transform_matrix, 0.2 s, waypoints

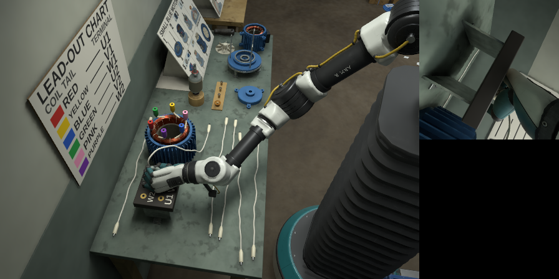R 340 -711 108, -30 -92 -26, 95 -29 -7, 0, tips 19 36 106, 19 55 109, 7 45 63, -10 43 56, -22 42 51. Base. Camera 752 -300 911, -58 -28 -77, -44 90 0
matrix: 0.011 0.953 -0.301 0.340 0.267 -0.293 -0.918 -0.711 -0.964 -0.070 -0.257 0.108; gripper: 0.000; thumb: 0.019 0.036 0.106; index: 0.019 0.055 0.109; middle: 0.007 0.045 0.063; ring: -0.010 0.043 0.056; little: -0.022 0.042 0.051
base: 0.000 0.000 0.000

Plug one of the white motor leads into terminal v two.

matrix: 0.011 0.954 -0.300 0.341 0.265 -0.293 -0.919 -0.710 -0.964 -0.069 -0.256 0.110; thumb: 0.020 0.053 0.096; index: 0.023 0.039 0.097; ring: -0.010 0.042 0.057; little: -0.022 0.042 0.052
